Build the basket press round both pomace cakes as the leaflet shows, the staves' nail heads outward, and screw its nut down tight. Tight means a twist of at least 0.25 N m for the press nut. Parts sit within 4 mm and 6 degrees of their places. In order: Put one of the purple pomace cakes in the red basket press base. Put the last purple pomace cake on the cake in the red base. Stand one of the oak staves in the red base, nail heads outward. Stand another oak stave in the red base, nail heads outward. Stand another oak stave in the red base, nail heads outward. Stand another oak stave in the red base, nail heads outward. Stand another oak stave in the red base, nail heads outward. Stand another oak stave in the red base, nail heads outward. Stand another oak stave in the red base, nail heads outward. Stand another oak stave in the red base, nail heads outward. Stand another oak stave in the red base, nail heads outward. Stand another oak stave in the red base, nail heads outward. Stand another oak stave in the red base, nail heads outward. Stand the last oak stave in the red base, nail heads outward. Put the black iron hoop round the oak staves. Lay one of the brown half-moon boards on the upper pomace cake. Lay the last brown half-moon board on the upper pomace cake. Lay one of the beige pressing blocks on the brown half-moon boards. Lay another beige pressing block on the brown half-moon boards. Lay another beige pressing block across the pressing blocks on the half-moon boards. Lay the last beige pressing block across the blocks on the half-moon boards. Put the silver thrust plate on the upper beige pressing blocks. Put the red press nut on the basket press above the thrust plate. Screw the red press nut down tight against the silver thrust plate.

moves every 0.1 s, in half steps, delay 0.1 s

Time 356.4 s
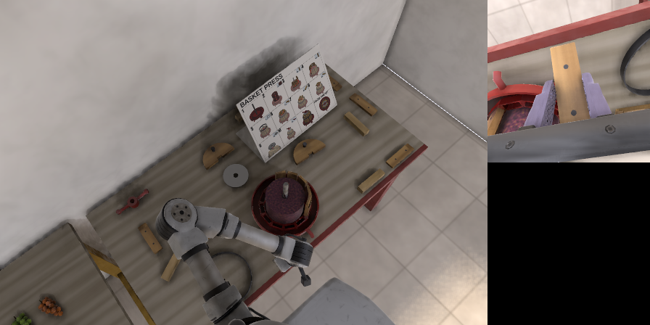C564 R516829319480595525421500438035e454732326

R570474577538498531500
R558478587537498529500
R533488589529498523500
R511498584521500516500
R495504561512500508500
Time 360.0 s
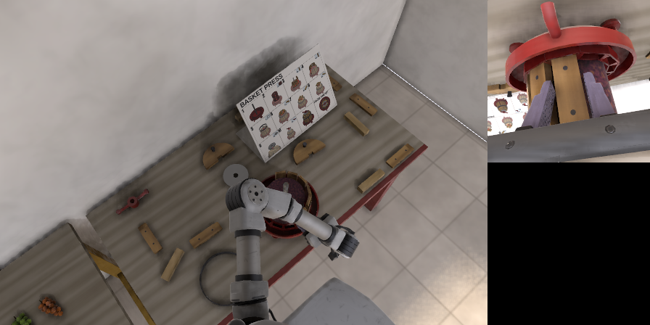C564 R529831346454571554424500435039e485737334

R444488434492458493500
R415500445492452491500
R398510459494450489500
R390514468494452489500
R381514478494454489500e374502458
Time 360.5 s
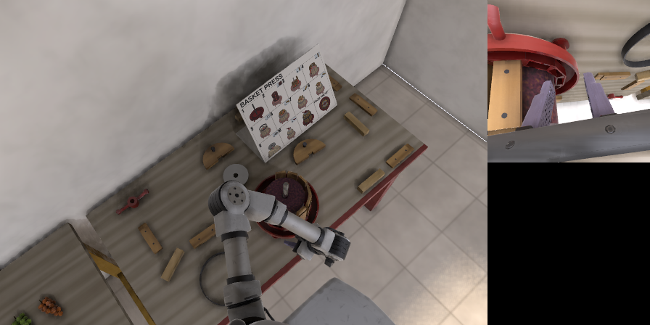C564 R509830332444578528455500410039e463738331

R378514486496456488500
R378514493496456488500
R383512499497456490500
R384512503500458490500
R384510509501458489500
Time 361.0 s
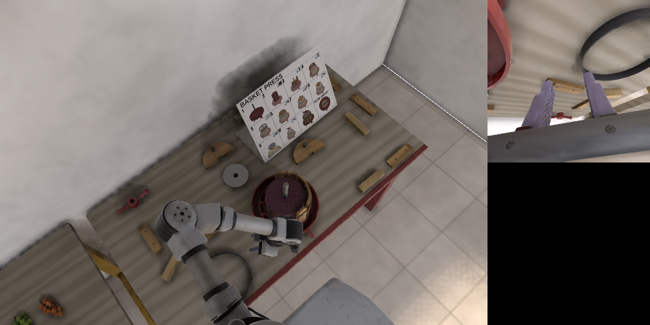C564 R476834329447585502496500400039e431735312

R385510516501456489500
R388512524501454489500
R398514533504452489500
R412514540506452488500
R430518541505458491500
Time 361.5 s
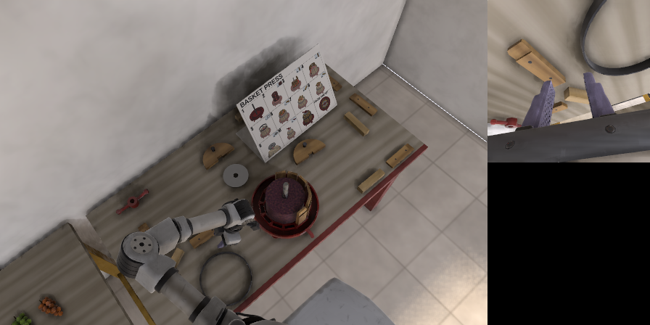C564 R446837336460590483539500408039e415735294

R449522536507466492500
R470524524503478495500
R484522513503490497500
R495516504
R498506501500500500500
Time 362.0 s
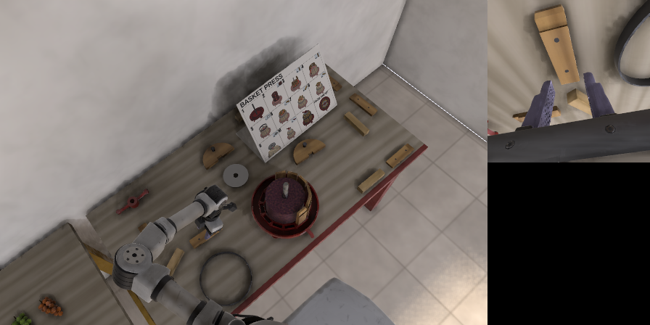C564 R436843342470593478558500419039e413740292

hold
hold
R500504500500500500512
R497510500
R496520501
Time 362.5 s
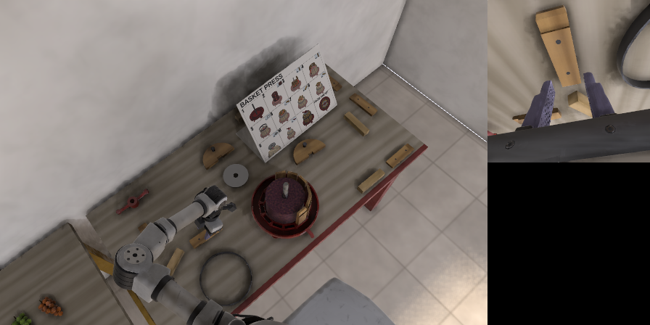C564 R436844342470593478559500419039e413741292

R496528501
R497532500
R497530500
R500526500
R500524500
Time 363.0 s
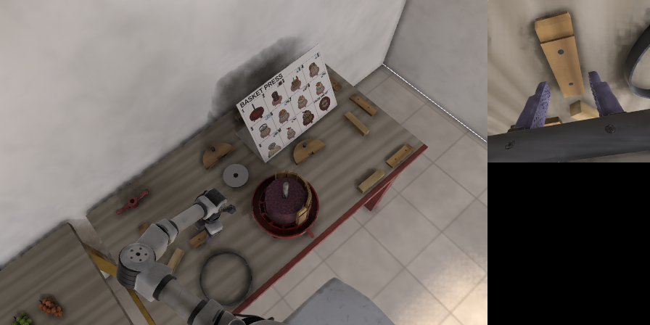C564 R435852342470593478559499419051e413746294

R498516501
R498510501
hold
R502502499
hold
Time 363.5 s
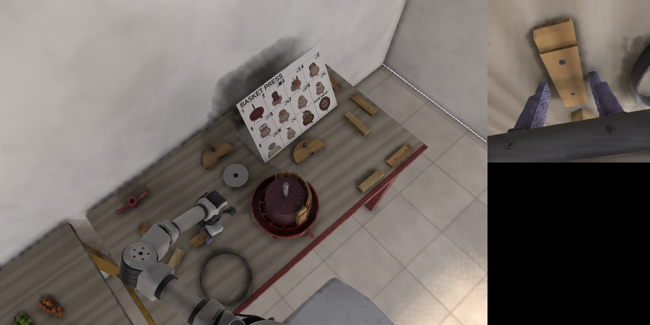C564 R435855342470593478558499419051e414748294

R500500500
R500500500500500500480
hold
R500502500
hold
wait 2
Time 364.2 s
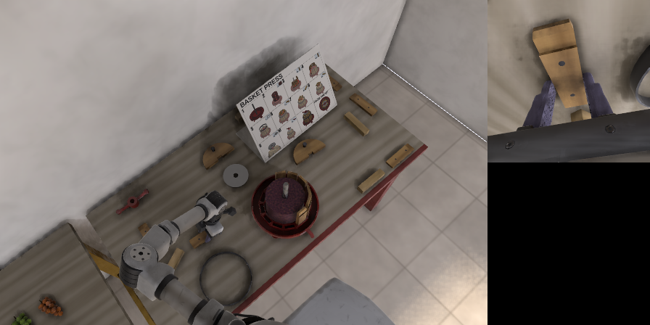C564 R435855342470593478558500419035e414748294

R500498500
R500484500502500499500
R504468502505500496494
R521452504513498481500
R538444503524498466500
